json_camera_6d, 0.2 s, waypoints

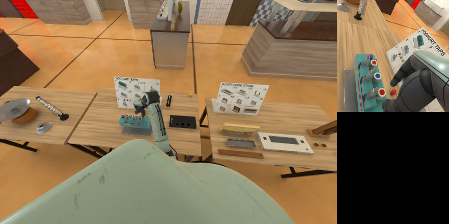R -203 9 821, -7 64 76, -68 -59 43, 19, tips 20 29 148, 20 83 150, 8 53 87, -13 48 79. Base. Head 53 55. Camera 902, 0 -57 -82
{"arm": {"position": [-0.203, 0.009, 0.821], "rotation": [-0.729, 0.491, -0.477, -0.681, -0.589, 0.435], "gripper": 0.019, "thumb": [0.020, 0.029, 0.148], "index": [0.020, 0.083, 0.150], "middle": [0.008, 0.053, 0.087], "ring": [-0.013, 0.048, 0.079]}, "base": [0.000, 0.000, 0.000], "head": [0.926, 0.960]}

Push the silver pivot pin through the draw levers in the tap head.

{"arm": {"position": [-0.195, 0.002, 0.826], "rotation": [-0.825, 0.375, -0.423, -0.558, -0.660, 0.503], "gripper": 0.020, "thumb": [0.020, 0.029, 0.149], "index": [0.020, 0.083, 0.150], "middle": [0.008, 0.053, 0.089], "ring": [-0.013, 0.048, 0.079]}, "base": [0.000, 0.000, 0.000], "head": [0.924, 0.960]}
